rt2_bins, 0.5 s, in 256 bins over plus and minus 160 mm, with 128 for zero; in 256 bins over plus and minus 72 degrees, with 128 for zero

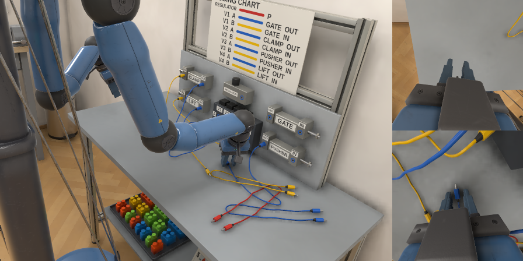R 553 -170 16, 16 30 -94, 88 -47 0, 29. L 386 380 128, 34 -7 -94, -19 -98 0, 25. Base. Camera -245 -858 702, 59 65 -48, 77 -64 8

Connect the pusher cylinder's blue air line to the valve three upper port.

0 128 128 127 128 128 128 255 128 128 128 128 128 128 186 128 128 128
